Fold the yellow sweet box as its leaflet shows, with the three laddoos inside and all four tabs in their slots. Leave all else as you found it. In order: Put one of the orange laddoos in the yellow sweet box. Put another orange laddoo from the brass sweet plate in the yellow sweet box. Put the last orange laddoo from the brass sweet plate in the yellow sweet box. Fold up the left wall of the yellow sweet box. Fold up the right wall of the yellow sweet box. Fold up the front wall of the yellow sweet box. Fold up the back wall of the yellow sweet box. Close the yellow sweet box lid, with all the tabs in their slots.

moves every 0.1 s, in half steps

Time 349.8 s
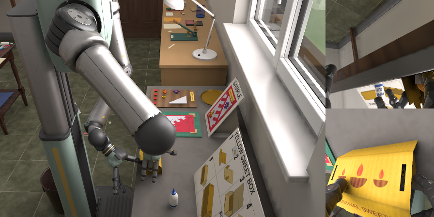C535 R488722475494587549485548414100t500440645i523602629m500558646r477602629e495611381 L469742464568561459567472569126t500577645i523397629m500426647r477397629e453656546

R500498500
R497500503497496500500
R496502505494492500500
R496502505494492500500t500501500
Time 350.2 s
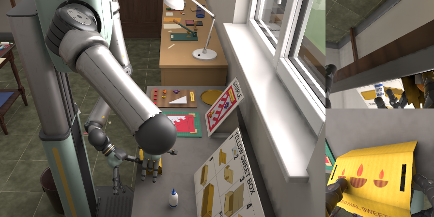C535 R488722475493588548488547412100t500441645i523602629m500558646r477602629e496610382 L469742464568561459567472569126t500576645i523397629m500426647r477397629e453656546

R496502505494492500500
R495500503494494500500
R496500505494496500500t500499500
hold
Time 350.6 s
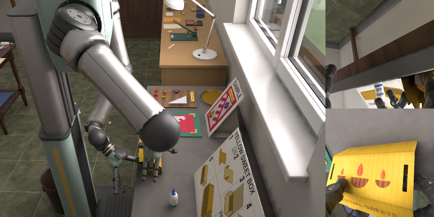C535 R488722475491589544491543410099t500442645i523602629m500558646r477602629e498610384 L469742464568561459567472569126t500576645i523397629m500426647r477397629e453656546

R497500503t500498500
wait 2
Rt500498499 Lt500495502
R496502502
hold
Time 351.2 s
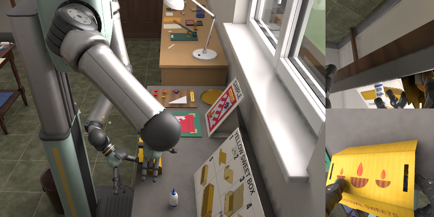C535 R488722475491589544491543410101t500440645i523602629m500558646r477602629e498611385 L469742464568561459567472569126t500576645i523397629m500426647r477397629e453656546

R497502503
R496502505
hold
Lt500494502
R496502505
hold
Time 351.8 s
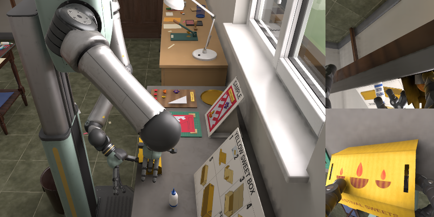C535 R487723475491589544491543410102t500439644i523602629m500559646r477602629e498611385 L469742464568561459566472569126t500576644i523397629m500426647r477397629e453656546

R498500506t500500501
hold
R496502505
R496502505m500499501
Lt500494503
hold
Rt500501500
Lt500493503
Rm500498500
Rm500497500
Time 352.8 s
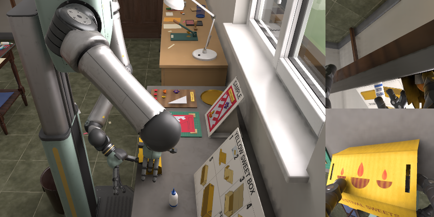C535 R487723476491589544491544410103t500440645i523602629m500560646r477602629e498611385 L469742464568561460566472569126t500576645i523397629m500426647r477397629e453656546

Rt500501501
R496502505
hold
R498500506m500496501
R496500507
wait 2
R498500506m500495501
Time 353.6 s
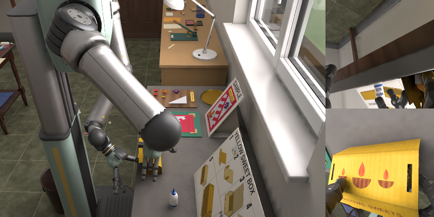C535 R487723476491589544491543410102t500440646i523602629m500560647r477602629e498611386 L469742465568561460566472569126t500576645i523397629m500426647r477397629e453656546

hold
R498502506t500500499
hold
R496500505
Rt500499500m500494501
hold
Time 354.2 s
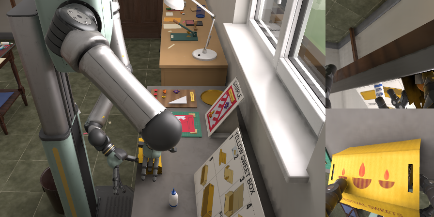C535 R487723477491590543491543410102t500440645i523602629m500559646r477602629e499611386 L469742465568561460566472569126t500576645i523397629m500426647r477397629e453656546

Rm500493500
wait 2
R496500505500496500500m500493501
R496500502497494500500
R496500502494492500500
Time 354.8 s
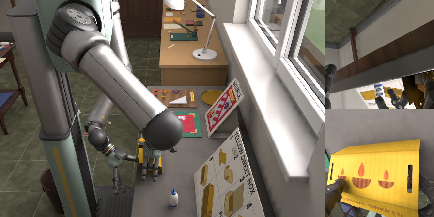C535 R487723476489590542494542409101t500439645i523602629m500558646r477602629e499611387 L469742465568561460566472569126t500576645i523397629m500426647r477397629e453656546

R497500500493490502500
R497498497489490501500m500494501
R500496494484490500500t500501500m500495501
R500492494477488499500m500497501
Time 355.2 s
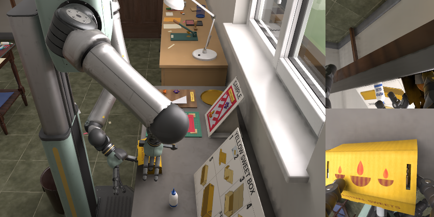C535 R487723475486593533500533406098t500438645i523602629m500553647r477602629e503610391 L469742465568561460566472569126t500576645i523397629m500426647r477397629e453656546

R504486495470486498500t500502500m500502500
R508486499471480497500t500503500m500505499
R513488503476474498500
R515490504478470498500t500503501
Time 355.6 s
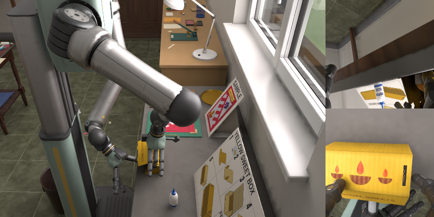C535 R489720475485598515513517402100t500439644i523602629m500557647r477602629e512608404 L469742465568561459566472569126t500576645i523397629m500426647r477397629e453656546

R515492504484470497500t500503501m500502500
R516496506494468495500t500503501
R515500507504468493500
R514504509511468493500
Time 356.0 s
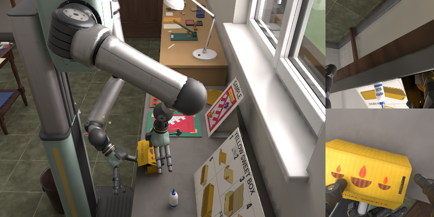C535 R493719476486599506536511407101t500440645i523602629m500559647r477602629e516605412 L469742465568561459566472569126t500576645i523397629m500426647r477397629e453656546

R511506509514470496500
R506510505520478498500
R503514505527488502500
R499516504533498504500
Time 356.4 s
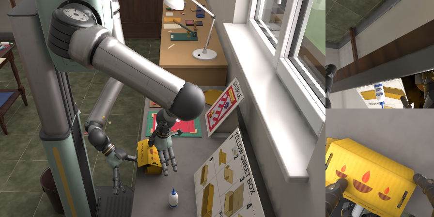C535 R494722478484596522551527418100t500442645i523602629m500559647r477602629e514605406 L469742465568561459566472569126t500576645i523397629m500426647r477397629e453656546

R497516503532502506500 Lt500494502
R499510502522502502500t500499500
hold
hold
